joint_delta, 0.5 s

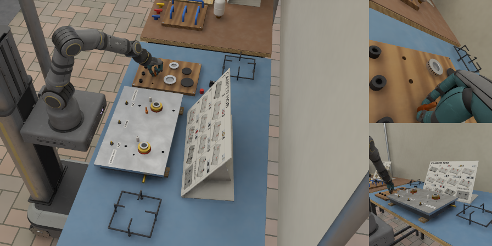R joints 3 13 49 120 -46 19 47, 386 303 13, 0 1 -100, 82 57 0, 2, tips 12 27 104, 15 46 105, 5 37 56. Torso joints 461. Base. Camera 713 -1008 1229, -9 65 -76, 98 17 3

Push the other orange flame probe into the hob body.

R531485532494550513454498t502510497i501491496m500501497
